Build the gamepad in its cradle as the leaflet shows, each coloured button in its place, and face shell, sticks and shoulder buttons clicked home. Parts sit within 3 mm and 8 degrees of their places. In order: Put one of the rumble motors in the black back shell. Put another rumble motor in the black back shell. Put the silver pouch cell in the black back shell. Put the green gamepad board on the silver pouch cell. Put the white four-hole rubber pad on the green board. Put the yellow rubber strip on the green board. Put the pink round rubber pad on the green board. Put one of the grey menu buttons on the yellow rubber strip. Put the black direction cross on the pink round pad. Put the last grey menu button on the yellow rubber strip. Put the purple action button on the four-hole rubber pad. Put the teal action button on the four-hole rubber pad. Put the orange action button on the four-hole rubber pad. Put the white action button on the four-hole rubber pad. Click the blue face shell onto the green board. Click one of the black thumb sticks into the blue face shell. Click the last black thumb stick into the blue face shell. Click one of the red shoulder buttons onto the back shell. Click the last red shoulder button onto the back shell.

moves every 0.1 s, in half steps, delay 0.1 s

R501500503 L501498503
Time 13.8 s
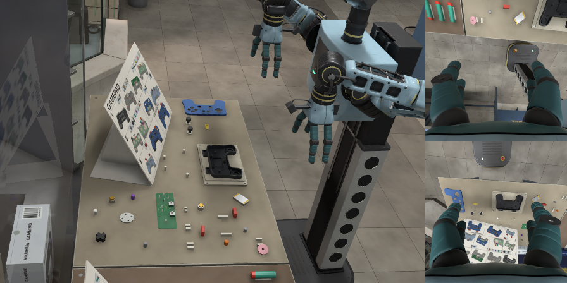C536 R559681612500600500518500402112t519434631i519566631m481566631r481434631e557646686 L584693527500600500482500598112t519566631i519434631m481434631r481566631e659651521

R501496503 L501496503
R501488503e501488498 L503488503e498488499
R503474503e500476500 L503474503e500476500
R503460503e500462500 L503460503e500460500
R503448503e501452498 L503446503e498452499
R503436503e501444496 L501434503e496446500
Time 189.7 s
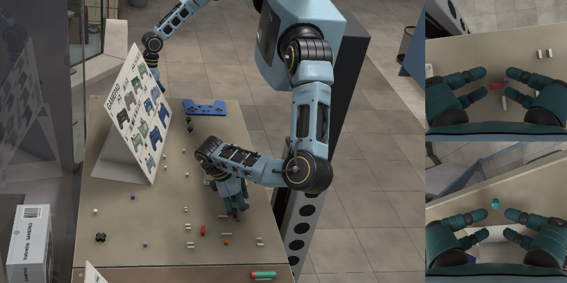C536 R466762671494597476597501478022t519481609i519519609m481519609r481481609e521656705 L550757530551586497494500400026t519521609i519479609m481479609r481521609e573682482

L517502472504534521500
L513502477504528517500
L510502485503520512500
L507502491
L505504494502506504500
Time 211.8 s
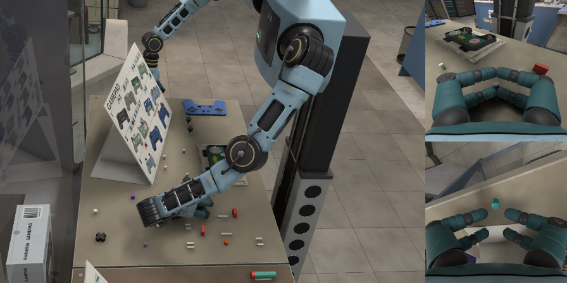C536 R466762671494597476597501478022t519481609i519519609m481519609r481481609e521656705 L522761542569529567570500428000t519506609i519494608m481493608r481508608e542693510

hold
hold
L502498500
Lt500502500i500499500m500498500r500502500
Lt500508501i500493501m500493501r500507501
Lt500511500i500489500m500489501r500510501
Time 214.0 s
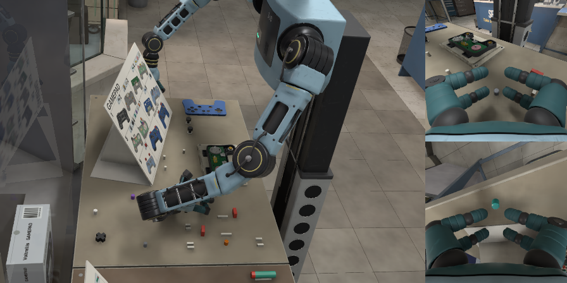C536 R466762671494597476597501478022t519481609i519519609m481519609r481481609e521656705 L522755542568531566570500428021t519519609i519482609m481482609r481518609e546693503

L500502496488498513500
L499506494479498522500
L499508494473498529500
L497508494468498533500
L497508494468498535500
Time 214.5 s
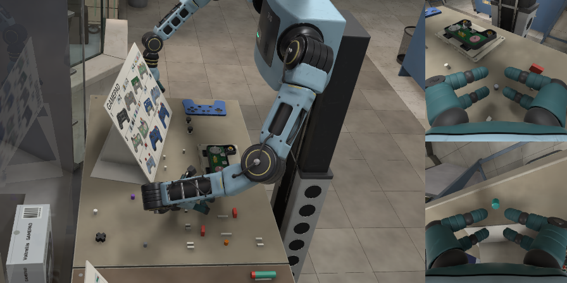C536 R466762671494597476597501478022t519481609i519519609m481519609r481481609e521656705 L521757541562550560570500429021t519519609i519482609m481482609r481518609e552690495

L495508493466498536500
L494508495466498536500
L496508496466498536500
L496508496465498538500
L497506494465498538500e535484476
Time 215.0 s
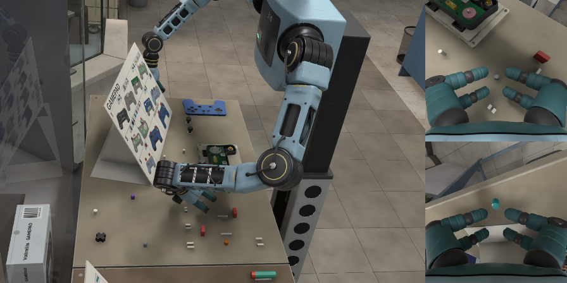C536 R466762671494597476597500478022t519481609i519519609m481519609r481481609e521656705 L520759539547575547571500429021t519519609i519482609m481482609r481518609e559687489

L497506494465498538500
L497504494464498536500
L498506496464498536500
L498504496464498536500
L498504498464498536500
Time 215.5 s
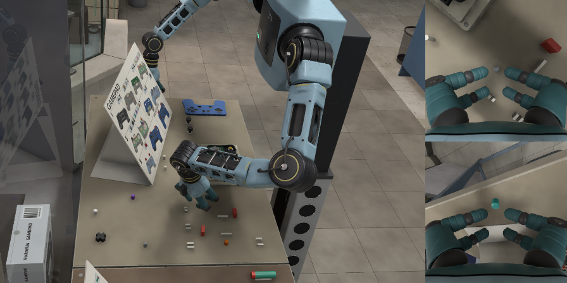C536 R466762671494597476597501478022t519481609i519519609m481519609r481481609e521656705 L518761538524594525571500430021t519519609i519482609m481482609r481518609e565684484

L498504498464498536500
L500504498464498536500
L500502496468498533500
L500502498473500527500
L500500498480500520500
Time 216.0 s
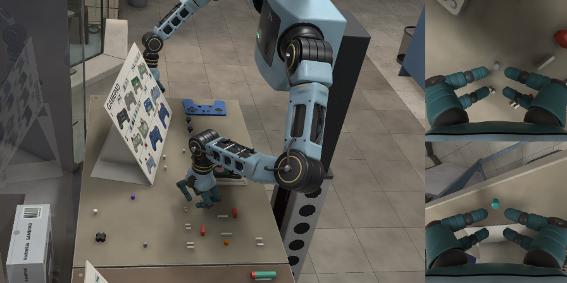C536 R466762671494597476597501478022t519481609i519519609m481519609r481481609e521656705 L517763536500600500572500431021t519519609i519482609m481482609r481518609e569684484

L500500500488500515500
L502502498493500507500
L502504498
L502504498
L502504500
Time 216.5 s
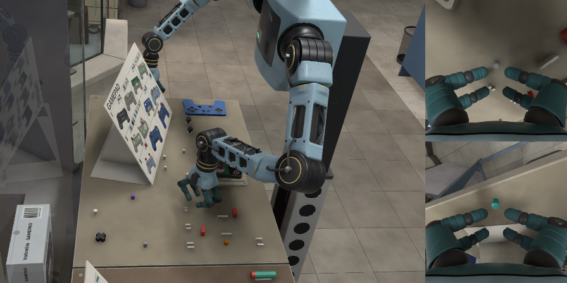C536 R466762671494597476597501478022t519481609i519519609m481519609r481481609e521656705 L517763536492599493572501431021t519519609i519482609m481482609r481518609e570686485

hold
hold
hold
L502500498
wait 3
L502504498
L502510498
L502514498
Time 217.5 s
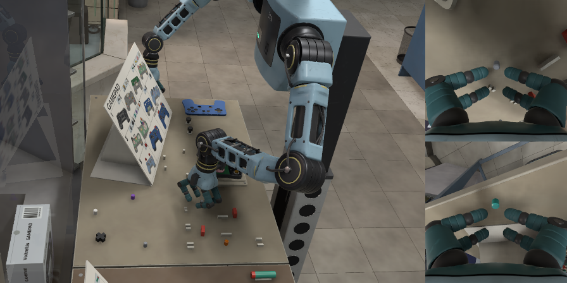C536 R466762671494597476597501478022t519481609i519519609m481519609r481481609e521656705 L517764536492599493572500431021t519519609i519482609m481482609r481518609e570686486

L502516498
L502516498
L502514498
L502510500
hold
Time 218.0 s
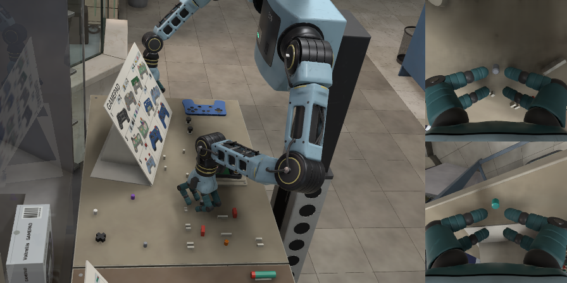C536 R466762671494597476597501478022t519481609i519519609m481519609r481481609e521656705 L517767536492599492572500431021t519519609i519482609m481482609r481518609e570687487

hold
hold
Lt500495500i500505500m500505500r500495500
hold
Lt500495500i500505500m500505500r500495500
Lt500495500i500505500m500505500r500495500
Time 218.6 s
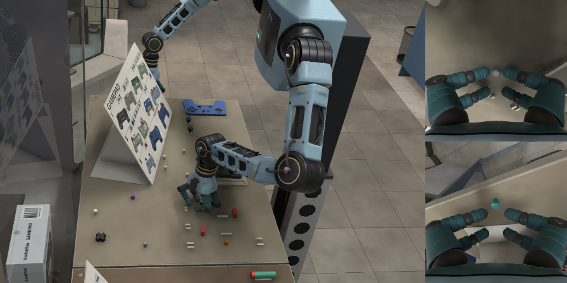C536 R466762671494597476597501478022t519481609i519519609m481519609r481481609e521656705 L517768536492599493572500431013t519515609i519485609m481485609r481515609e570687487

Lt500499500i500501500m500501500r500499500
Lt500498499i500503498m500503498r500497498
Lt500498498i500504497m500504497r500496497
Lm500504498r500496498
Lt500498499
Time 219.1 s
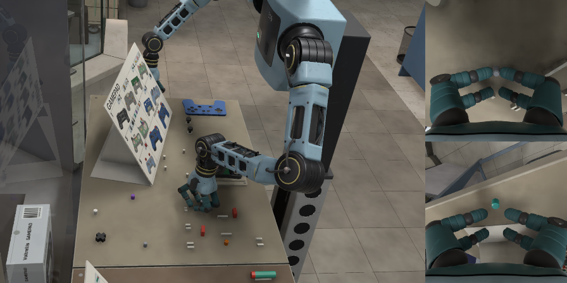C536 R466762671494597476597501478022t519481609i519519609m481519609r481481609e521656705 L517768536492599493572500431007t519512608i519489608m481490607r481510607e570687487

Li500503499
L502498498t500498499
L502494498
L502488498t500497499
L503478506
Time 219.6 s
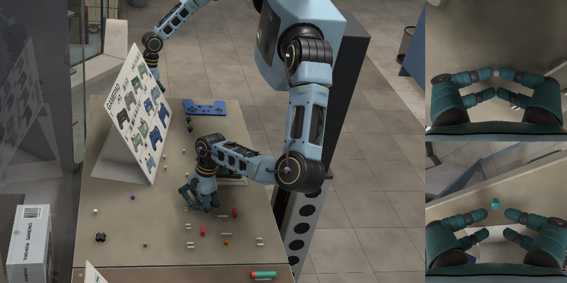C536 R466762671494597476597501478022t519481609i519519609m481519609r481481609e521656705 L517767536492599493572500431007t519511608i519489608m481492607r481508607e570687487

L506464519500502500500
L511458542500504500500
L516460568500508500500
L523468595500510500500
L527480618500512500500
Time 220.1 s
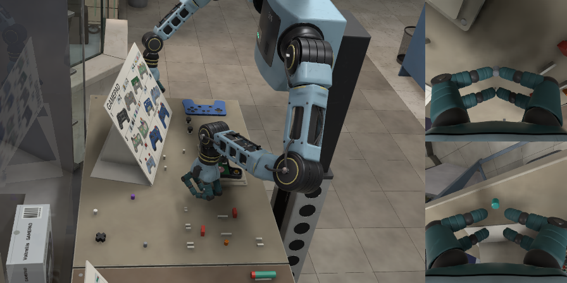C536 R466762671494597476597501478022t519481609i519519609m481519609r481481609e521656705 L518760544492599493570500429006t519511608i519489609m481492607r481508607e569688488

L529488632500514500500
L531492638500516500500
L531492634500516500500
L530492622500514500500i500504498m500501500r500499500
L525494597502510500500
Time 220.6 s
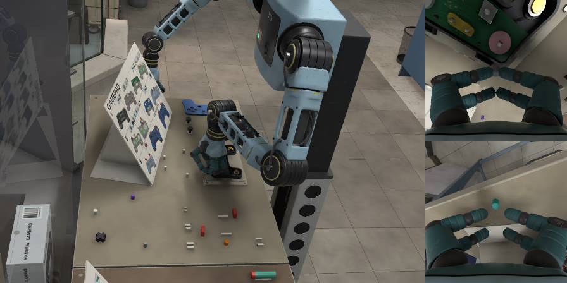C536 R466762672494597476597501478022t519481609i519519609m481519609r481481609e521656705 L525758573492599493562500421006t519511608i519489609m481492607r481508607e564700509

L518496569502508500500
L512498540
L508502519
L503504506
L502506500
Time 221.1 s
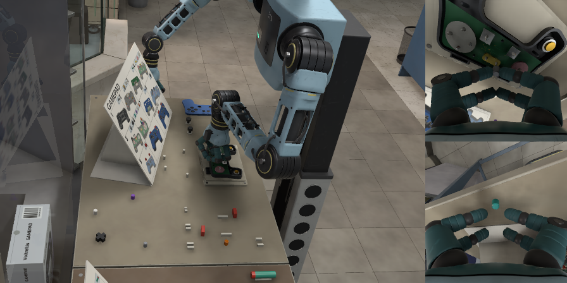C536 R466762671494597476597501478022t519481609i519519609m481519609r481481609e521656705 L527758583491599494559500419006t519511608i519489609m481493607r481507607e563702516

L502506498
hold
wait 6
L504500498
L504502498
L504504498
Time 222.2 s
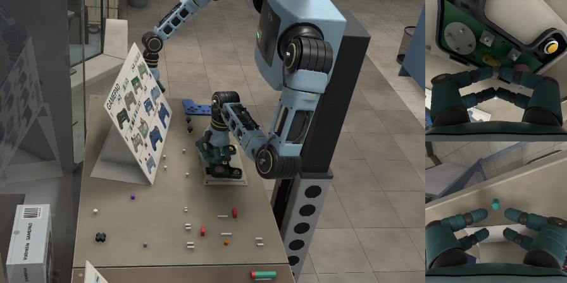C536 R466762672494597476597501478022t519481609i519519609m481519609r481481609e521656705 L527759583491599494559500419006t519511608i519489609m481493607r481507607e564702516

L502506496
hold
L500504496
hold
hold
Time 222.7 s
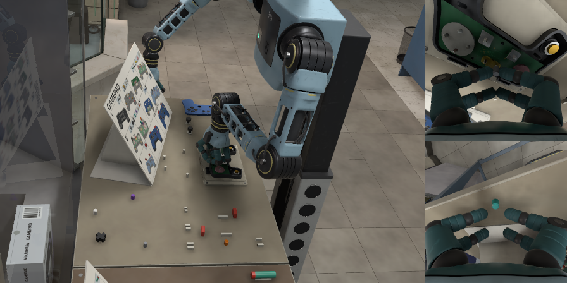C536 R466762671494597476597501478022t519481609i519519609m481519609r481481609e521656705 L527760582491599494559500419006t519511608i519489609m481493607r481507607e564702516

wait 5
L502500500
hold
L502502500
L502504498
L502504498
L502504498
